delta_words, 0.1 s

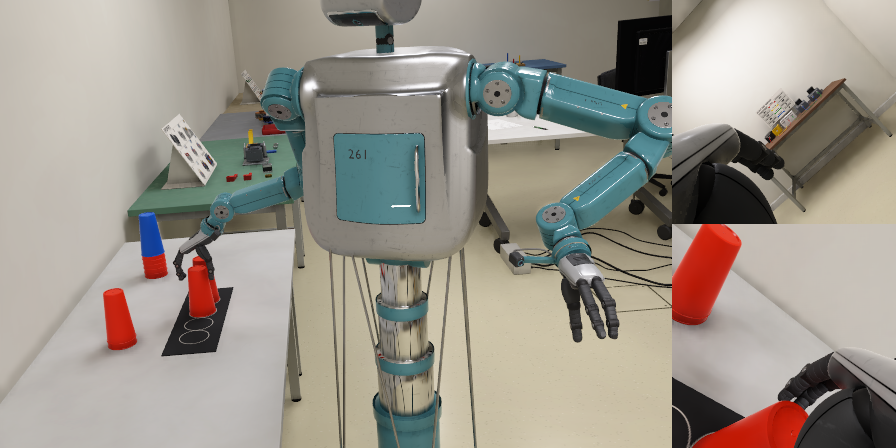R -450 709 1835, 0 100 0, -98 0 20, 73, tips 15 3 125, 21 91 126, 4 90 125. L 367 534 1005, 3 87 -50, -6 50 86, 96, tips 15 12 123, 21 -106 124, 4 -106 125. Base. Camera 826, -2 30 95, 100 7 0

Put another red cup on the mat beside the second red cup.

R up 28 open 1t500500500i500500500m500500500 L right 0 B500500500
